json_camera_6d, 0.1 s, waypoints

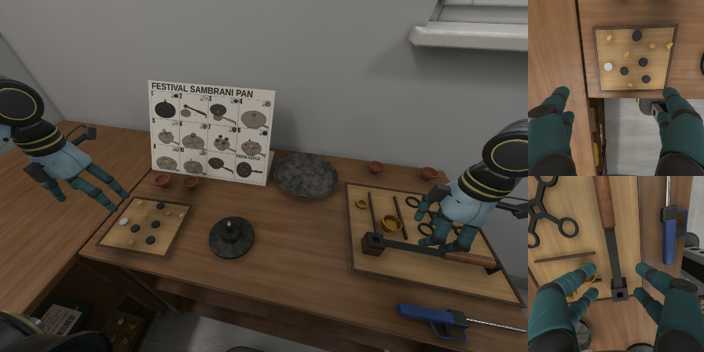R 355 117 441, 0 71 71, -35 66 -67, 48, tips 19 -32 131, 19 32 131, -19 32 131, -19 -32 131. L -383 43 463, 0 71 71, 98 15 -15, 112, tips 19 66 131, 19 -66 131, -19 -66 131, -19 66 131. Base. Head 12 45. Camera 524, 0 -71 -71
{"right": {"position": [0.355, 0.117, 0.441], "rotation": [0.938, 0.248, -0.243, -0.348, 0.661, -0.665], "gripper": 0.048, "thumb": [0.019, -0.032, 0.131], "index": [0.019, 0.032, 0.131], "middle": [-0.019, 0.032, 0.131], "ring": [-0.019, -0.032, 0.131]}, "left": {"position": [-0.383, 0.043, 0.463], "rotation": [0.208, -0.690, 0.693, 0.978, 0.146, -0.149], "gripper": 0.112, "thumb": [0.019, 0.066, 0.131], "index": [0.019, -0.066, 0.131], "middle": [-0.019, -0.066, 0.131], "ring": [-0.019, 0.066, 0.131]}, "base": [0.000, 0.000, 0.000], "head": [0.210, 0.784]}

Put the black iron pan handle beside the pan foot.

{"right": {"position": [0.378, 0.136, 0.463], "rotation": [0.978, 0.151, -0.147, -0.210, 0.692, -0.690], "gripper": 0.048, "thumb": [0.019, -0.032, 0.131], "index": [0.019, 0.032, 0.131], "middle": [-0.019, 0.033, 0.131], "ring": [-0.019, -0.032, 0.131]}, "left": {"position": [-0.384, 0.043, 0.463], "rotation": [0.208, -0.691, 0.692, 0.978, 0.147, -0.148], "gripper": 0.112, "thumb": [0.019, 0.066, 0.131], "index": [0.019, -0.066, 0.131], "middle": [-0.019, -0.066, 0.131], "ring": [-0.019, 0.066, 0.131]}, "base": [0.000, 0.000, 0.000], "head": [0.217, 0.784]}
